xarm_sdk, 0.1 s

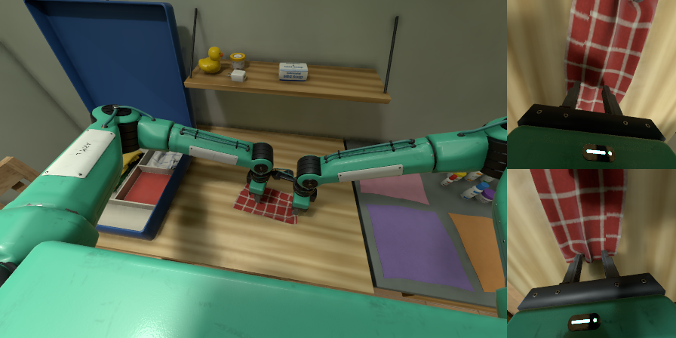R 465 -94 30, 1 0 -100, 100 -9 1, 38. L 495 44 29, 0 0 -100, -99 15 0, 42. Base. Head 9 52. Camera 131 11 648, 61 9 -79, 15 -99 0
right.set_servo_cartesian([465.1, -94.0, 29.6, 179.6, -0.3, 84.6])
right.set_gripper_position(294)
left.set_servo_cartesian([495.0, 43.9, 28.7, 180.0, 0.0, -98.7])
left.set_gripper_position(328)
base.move(0.0, 0.0, 0.0)
head.move(8.7, 51.5)

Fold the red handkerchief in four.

right.set_servo_cartesian([464.9, -93.8, 24.6, 179.6, -0.3, 84.6])
left.set_servo_cartesian([495.4, 43.3, 23.9, 180.0, 0.0, -99.0])
head.move(8.5, 51.5)
